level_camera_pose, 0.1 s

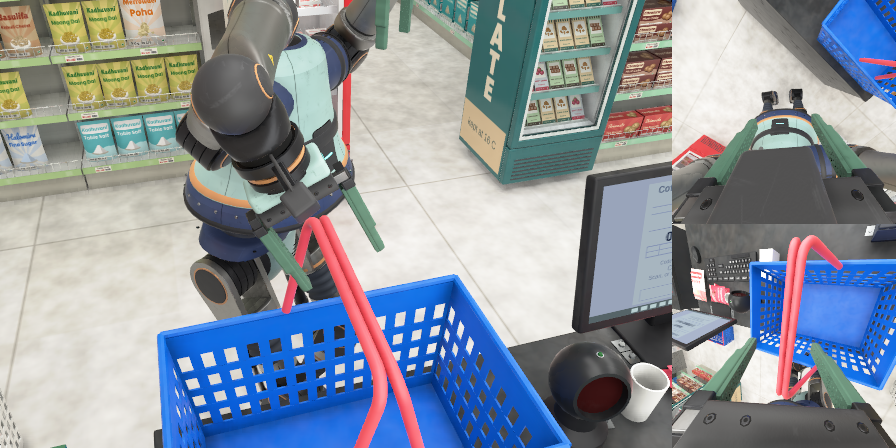R 5 420 496, 41 91 12, -87 42 -25, 80. L 95 323 949, 0 100 0, -48 0 -88, 80. Camera 874, 0 60 80, 100 0 0
R501605374541591512413542475080 L524581487500600500452500412080

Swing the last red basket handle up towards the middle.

R497598373
